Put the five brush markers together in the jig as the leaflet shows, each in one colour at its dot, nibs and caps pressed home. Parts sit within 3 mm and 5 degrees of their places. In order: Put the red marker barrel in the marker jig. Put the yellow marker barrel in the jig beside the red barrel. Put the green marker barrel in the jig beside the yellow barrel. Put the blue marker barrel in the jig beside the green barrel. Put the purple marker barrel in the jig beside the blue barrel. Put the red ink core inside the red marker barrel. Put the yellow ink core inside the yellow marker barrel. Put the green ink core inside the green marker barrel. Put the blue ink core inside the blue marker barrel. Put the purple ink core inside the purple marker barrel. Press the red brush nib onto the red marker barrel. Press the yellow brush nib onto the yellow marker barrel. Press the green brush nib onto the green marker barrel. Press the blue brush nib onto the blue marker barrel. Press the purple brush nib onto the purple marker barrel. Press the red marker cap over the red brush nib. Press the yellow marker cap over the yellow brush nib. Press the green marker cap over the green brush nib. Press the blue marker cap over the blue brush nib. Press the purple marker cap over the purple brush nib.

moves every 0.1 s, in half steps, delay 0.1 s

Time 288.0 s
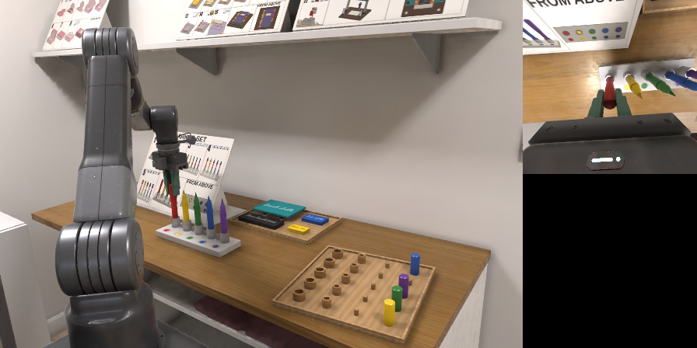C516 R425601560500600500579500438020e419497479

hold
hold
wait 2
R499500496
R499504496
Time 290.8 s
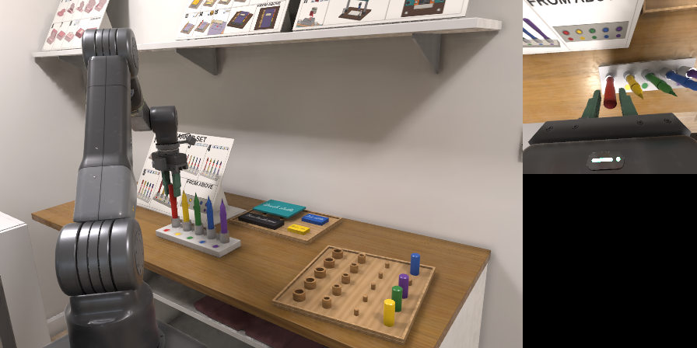C516 R424601560500600499579500438033e418497479

R502454494
R504454493
R506460491
R514468485
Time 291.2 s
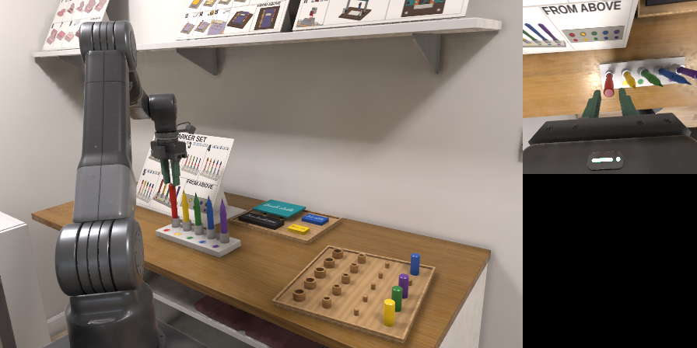C516 R425592559500600500579500438033e419494476

R523474475
R538480460
R547484450
R557490441
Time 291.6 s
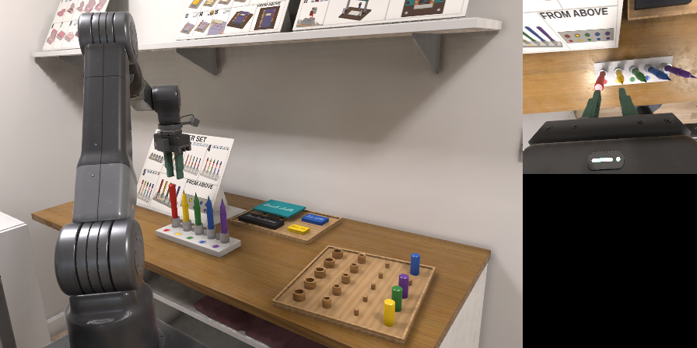C516 R430586554500600500579500438033e422490470

R568496432
R574502425
R575506423
R575506423
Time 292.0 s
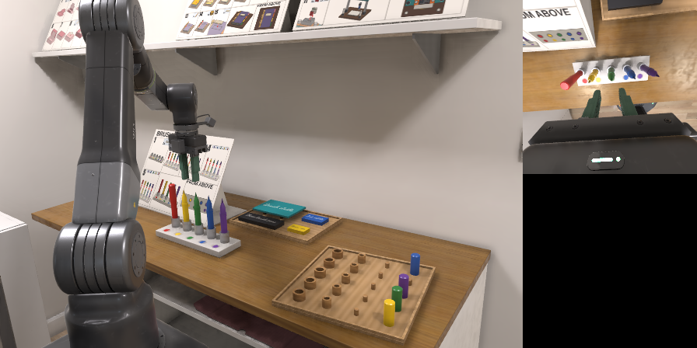C516 R444586540500600500579500438033e428483460

R575506423501500498505
R577506421
R577506421
R577506421
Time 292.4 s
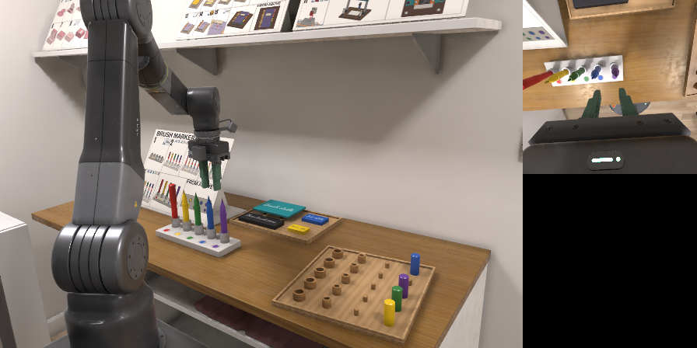C516 R461587524500600500579500438036e434479451

R577508423
R575508423
R573508422
R575508421498500499500
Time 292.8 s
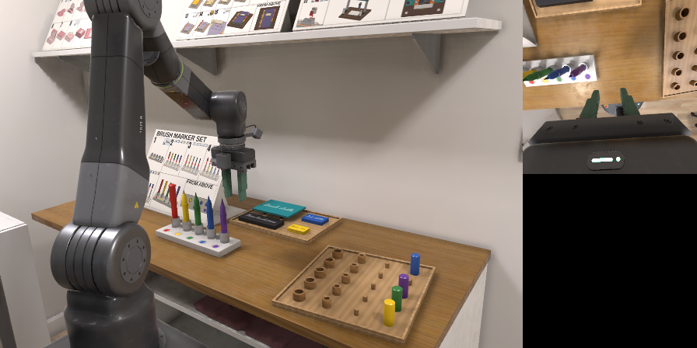C516 R478589507500600500579500438038e439476443

R575508421
R575508423
R575508423
R577508423
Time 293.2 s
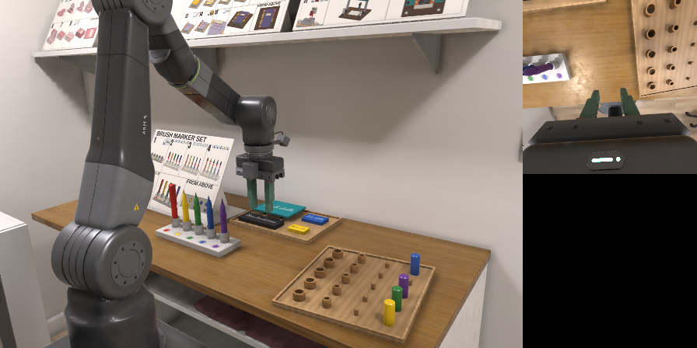C516 R495591490499600500579500438038e445475437

R574508425
R572506424
R570504424
R573508422
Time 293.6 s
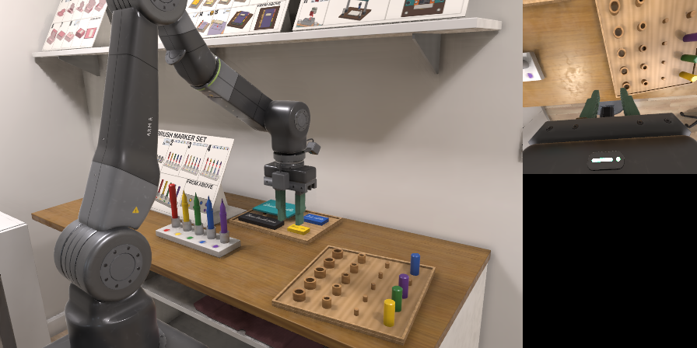C516 R511593473499600500579500438038e452476434

R575510423
R577508423
R577506423
R577512423
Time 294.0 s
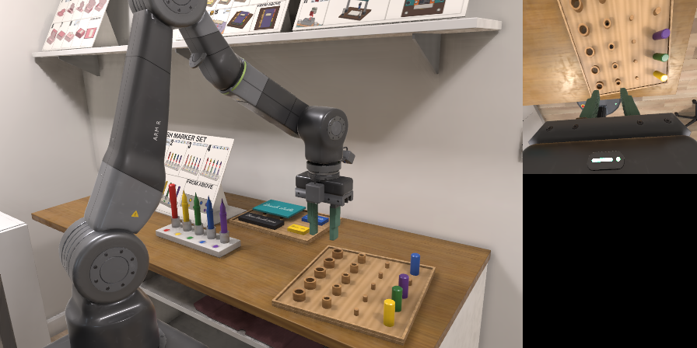C516 R528595456499600500579500438038e461478431

R577520423
R570530432
R561536442
R547542455
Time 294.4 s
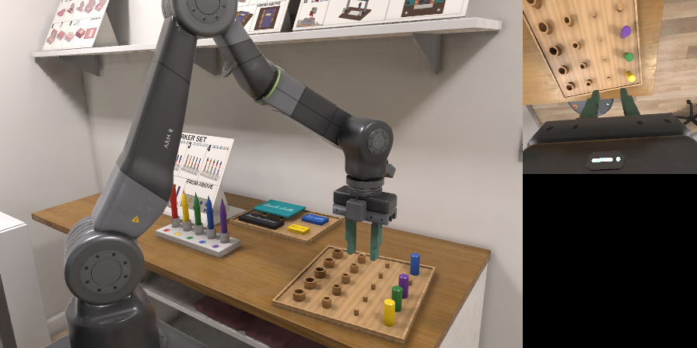C516 R544600440499600500579500438038e474482428

R534546466
R521552477
R512556485
R506556493
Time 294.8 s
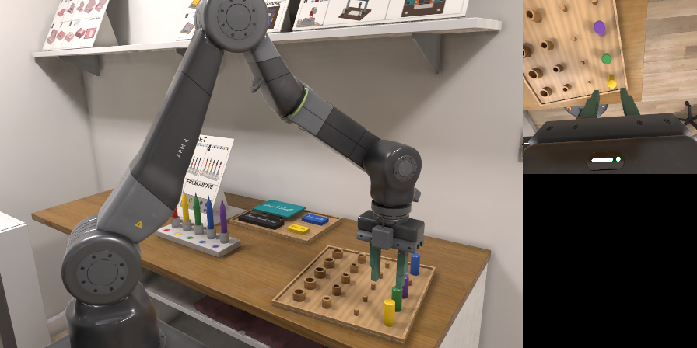C516 R553610432499600500579500438038e485488427

R500552500
R495542503
R496528501
R498512499
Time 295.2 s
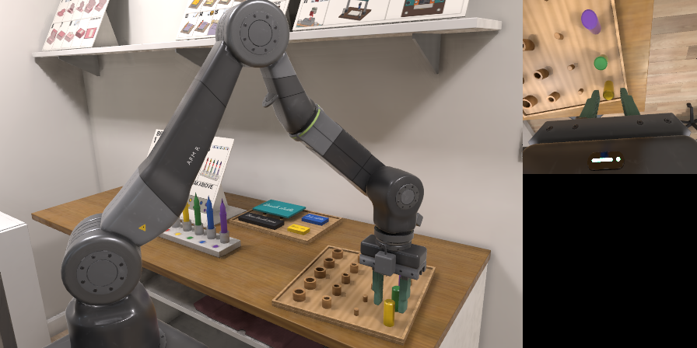C516 R554622431500600499579500438038e492494429

hold
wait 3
R496498501
R493498502
hold
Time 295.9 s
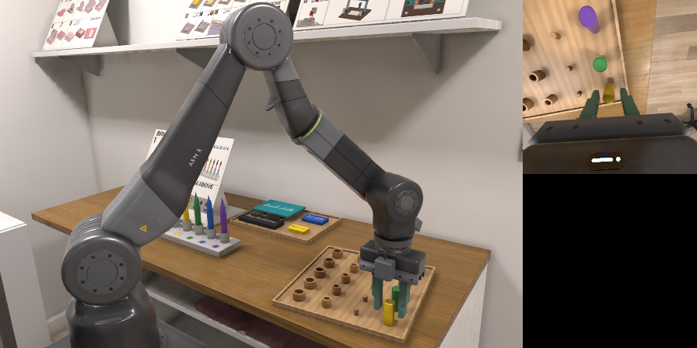C516 R554624431500600500579500438038e493495429

hold
hold
R498504499
R498508499
R498512501
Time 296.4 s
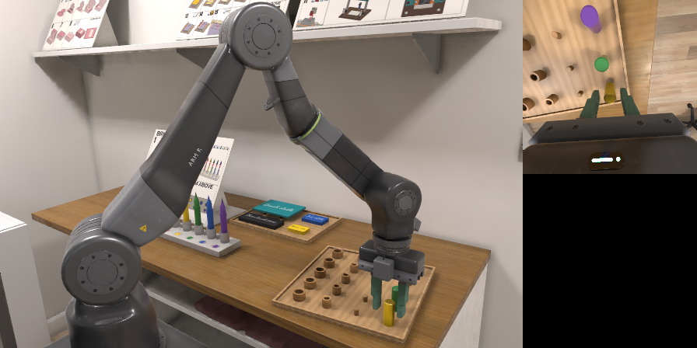C516 R554624431500600500579500438038e493495430

R498510501
R498508501
R498506499
hold
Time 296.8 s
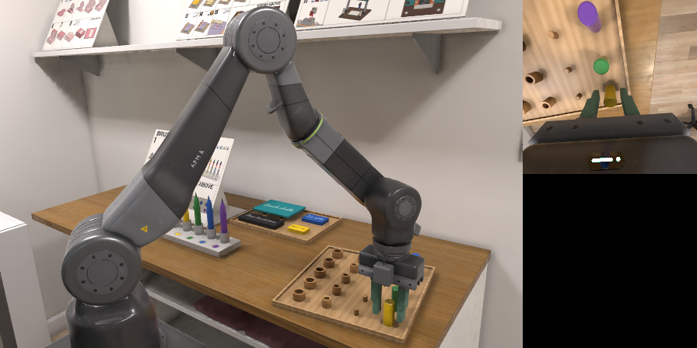C516 R554627432500600499579500438038e495496430

hold
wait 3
R498498501500500500462
hold
hold
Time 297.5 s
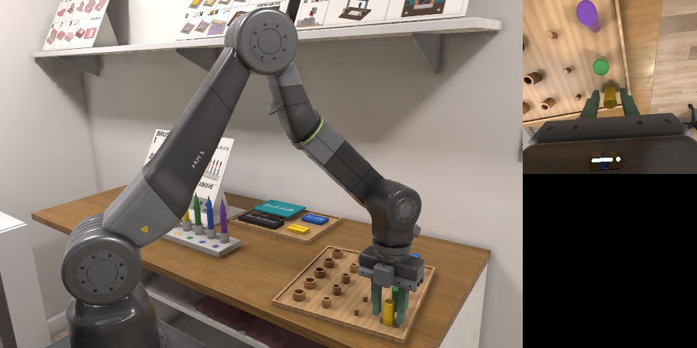C516 R554627432500600499579500438038e495496430

R496498499
hold
hold
R498498499
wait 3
